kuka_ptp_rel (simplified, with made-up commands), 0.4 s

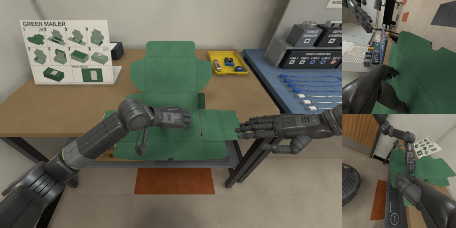R joints 57 86 -40 123 110 -66 -32, 381 -290 882, 0 0 -100, 42 91 0, 43, tips 57 91 68, 27 144 96, 5 153 102, -18 144 98, -39 125 84. L joints 57 24 -52 104 51 -60 -44, 547 -14 794, 58 -6 -81, 3 100 -5, 89, tips 10 4 125, 19 -101 125, 4 -100 125, -13 -102 122, -28 -100 104. Torso joints 180. Base. Head 0 37. Camera 162 -2 1261, 69 0 -73, 0 -100 0

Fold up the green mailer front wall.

R: SET_thumb({thumb_x -2.1, thumb_y -0.1, thumb_z 0.0})
L: PTP_REL {A1 0.08, A2 -0.06, A3 0.00, A4 -0.14, A5 0.06, A6 0.01, A7 -0.06}
L: GRIP(88.4)
L: SET_thumb({thumb_x -0.5, thumb_y 4.9, thumb_z -1.1})
L: SET_index({index_x -0.5, index_y -2.6, index_z -0.3})
L: SET_middle({middle_x 0.0, middle_y -1.2, middle_z 0.0})
SET_base({forward 0.3, left 0.0, turn_left 0.01})
